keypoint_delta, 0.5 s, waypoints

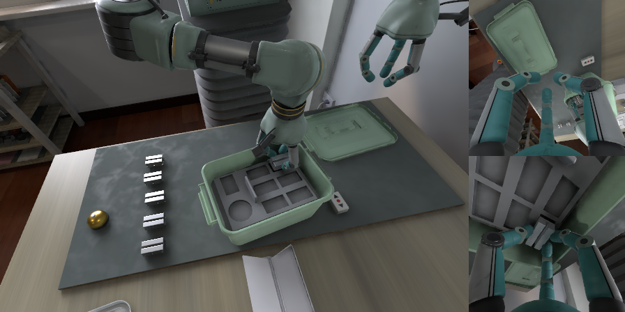R 77 432 361, -1 99 10, -36 -10 93, 24, tips 0 -32 147, 11 8 145, -13 7 146. L 296 293 452, 0 100 0, 35 0 -94, 23, tips 0 20 146, 17 -10 146, -17 -10 146. Base. Camera 554, -5 76 64, 100 7 0

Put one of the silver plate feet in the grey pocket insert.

R497500499500499518511502488t500507498i501497499m499497500 L499500500502500495499500504t500500499i500500500m500500500 B500500500
